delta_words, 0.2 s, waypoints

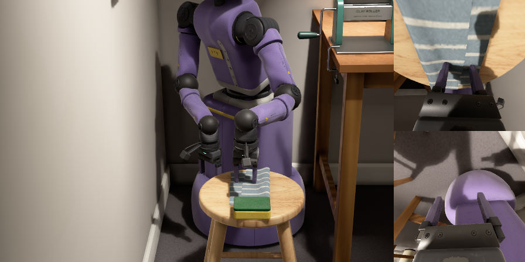R 14 971 1904, 0 100 1, -66 0 75, 68. L 113 839 1608, -1 100 0, -98 -1 18, 39. Camera 1302, -1 39 92, 100 3 0

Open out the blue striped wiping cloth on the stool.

R right 0 tipaway 0 L left 18 down 2 away 1 tipleft 1 close 1
